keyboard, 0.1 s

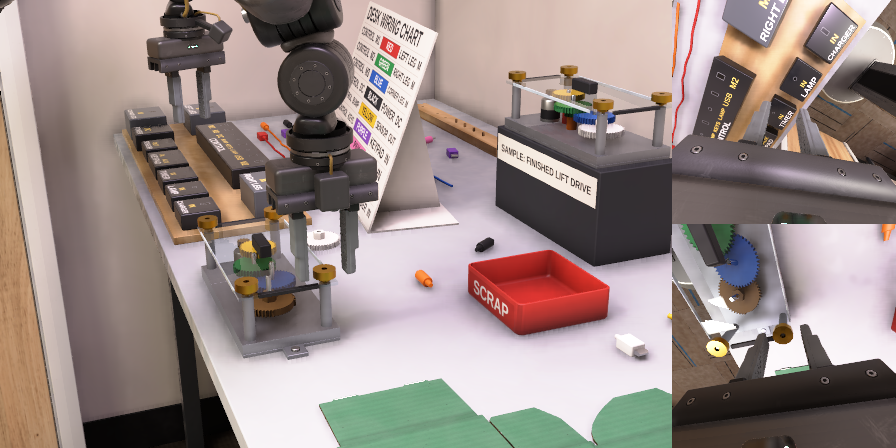R -25 381 902, 0 100 0, 95 0 32, 42. L -240 318 1390, 0 100 0, -81 0 -59, 35. Base. Camera 1272, -1 35 94, 100 3 0

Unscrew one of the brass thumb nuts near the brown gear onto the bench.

R> w1 e1 x8
